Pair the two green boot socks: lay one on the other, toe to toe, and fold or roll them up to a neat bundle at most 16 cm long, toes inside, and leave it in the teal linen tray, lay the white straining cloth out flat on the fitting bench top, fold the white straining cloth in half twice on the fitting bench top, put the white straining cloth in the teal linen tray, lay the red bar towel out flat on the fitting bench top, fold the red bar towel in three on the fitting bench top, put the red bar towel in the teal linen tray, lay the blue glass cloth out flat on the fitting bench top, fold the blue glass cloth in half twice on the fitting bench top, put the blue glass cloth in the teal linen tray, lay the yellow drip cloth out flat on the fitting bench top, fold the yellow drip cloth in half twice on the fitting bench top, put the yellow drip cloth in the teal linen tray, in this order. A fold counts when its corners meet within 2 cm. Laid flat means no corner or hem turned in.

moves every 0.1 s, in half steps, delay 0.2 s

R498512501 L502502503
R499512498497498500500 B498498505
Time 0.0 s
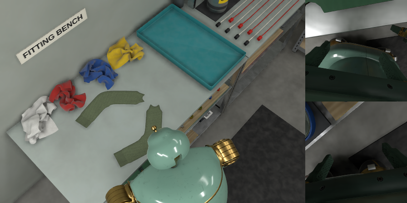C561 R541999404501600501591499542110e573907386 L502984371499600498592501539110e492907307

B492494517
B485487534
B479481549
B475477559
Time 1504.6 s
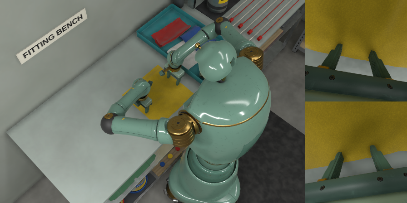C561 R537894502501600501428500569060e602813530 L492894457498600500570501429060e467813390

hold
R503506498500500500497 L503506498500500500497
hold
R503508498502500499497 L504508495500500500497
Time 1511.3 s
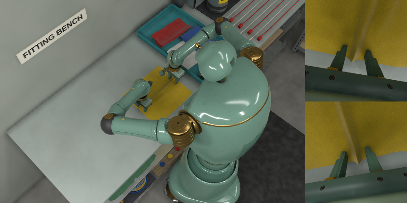C561 R537894502500600501428500569039e603813530 L492894457498600500570502429040e467813390

L503508498498500501497
hold
R504506499500500500497 L505506496500500500497
hold
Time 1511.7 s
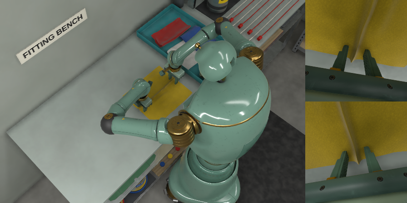C561 R537894502500600501428499569036e602813530 L492894457498600500570502429034e467813390

R503508498502500499497
L502508496
R505508496502500499497 L502508496498500501497
R503508498500500500500
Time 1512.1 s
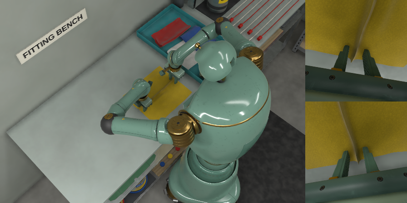C561 R537894502500600501428500569030e602813530 L492894457498600500570502429031e467813390

hold
L503506498
R503506498502500499497 L503506498500502500497
hold
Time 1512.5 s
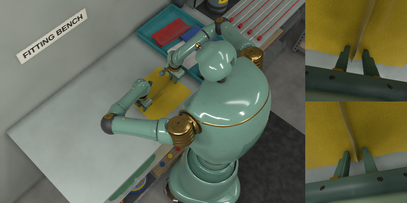C561 R537894502500600501428500569027e602813530 L492894457497600500570502429028e467813390

L504508495498500501497
R506508498
hold
L504506495
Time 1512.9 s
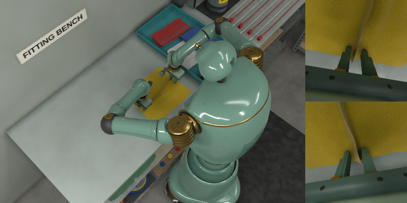C561 R537894502501600501428500569024e602813530 L492894457498600500570502429022e467813390

R503508498
hold
L502508496500500500505
R503506498
L504508495498500501497
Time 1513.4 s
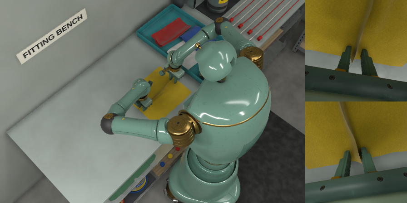C561 R537894502501600501428500569024e602813530 L492894457497600500570502429023e467813390

hold
R503508498
L503506498
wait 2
R503506498 L504508495
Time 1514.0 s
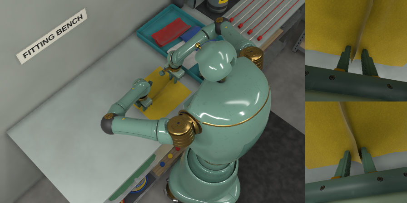C561 R537894502501600501428500569024e602813530 L492894457497600500570502429024e467813390

hold
hold
R503508498
L503506498
hold
hold
R503506498 L504508495
hold
hold
R503508498
L503506498
hold
L503508498
R503506498
hold
hold
R503508498 L504506495
hold
hold
L503508498
R503506498
hold
hold
R503508498 L503506498
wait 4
R503506498 L503508498
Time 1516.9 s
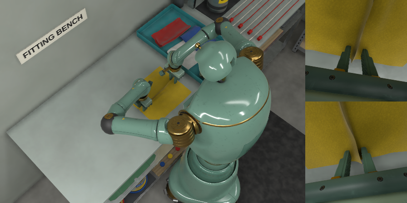C561 R537894502501600501428500569024e602813530 L492894457497600500570502429024e467813390

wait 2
R503508498 L502506496
hold
R503508498500500500497 L503506498500500500497
L505508496
R505506496500500500497 L505508496500500500497
hold
R503508498 L502506496
hold
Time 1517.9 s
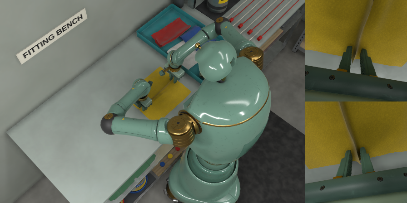C561 R537894502500600501428500569019e603813530 L492894457498600500570502429019e467814390

R506508498502500499497 L503508498498500501497
hold
R503508498502500499497
L502506496
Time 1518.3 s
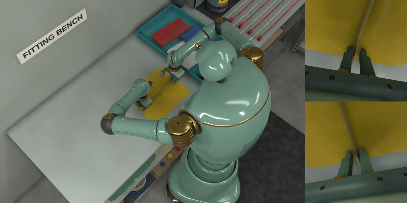C561 R537894502500600501428499569016e603813530 L492894457497600500570502429016e467814390

R504508499500500500497 L502506496500500500497
hold
R504506499 L503508498498500501497
hold
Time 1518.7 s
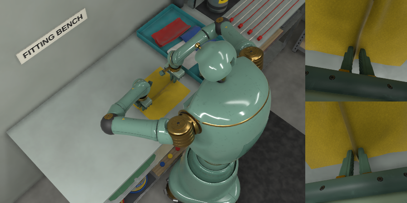C561 R537894502500600501428499569012e603813530 L492894457498600500570502429014e467813390

R503508498
L502506496
R503508498502498499497 L502506496500500500497
hold
L503508498
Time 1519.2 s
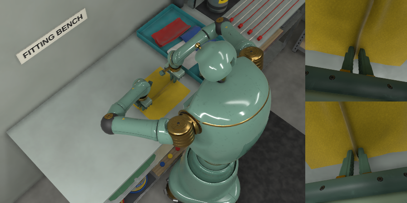C561 R537894502500600501428499569011e603813530 L492894457497600500570501429012e467813390

hold
R504506499500500500497 L503508498498500501497
L503506498
R503508498502500499505 L504506495500500500505
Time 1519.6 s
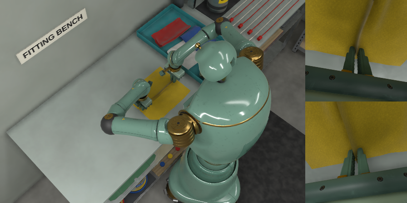C561 R537894502500600501428499569008e602813530 L492894457498600500570502429008e467814390

R503500498500500500500 L503500498
hold
hold
R505502496
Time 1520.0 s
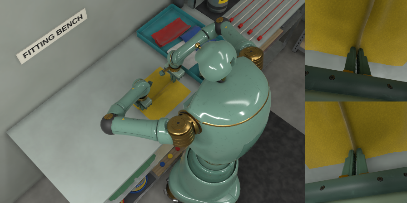C561 R537894502500600501428499569004e603813530 L492894457498600500570502429005e467813389

hold
L503502498498500501497
R503502498502500499497
hold
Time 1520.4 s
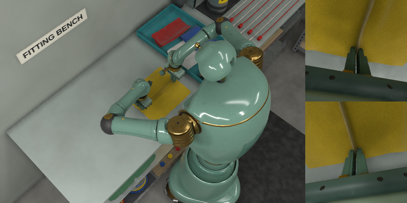C561 R537893502500600501428500569004e603813530 L492893457498600500570501429005e467813389

R503504498 L504504495
R503506498 L504506495
R505506496
R505508496500500500507 L503508498500500500507
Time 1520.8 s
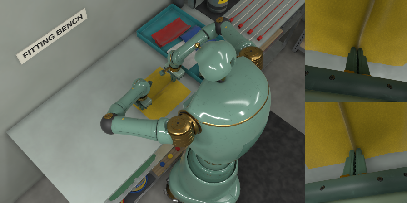C561 R537894502500600501428499569002e603813530 L492894457498600500570501429002e467813390

hold
R503506498 L502506496
hold
L503504498
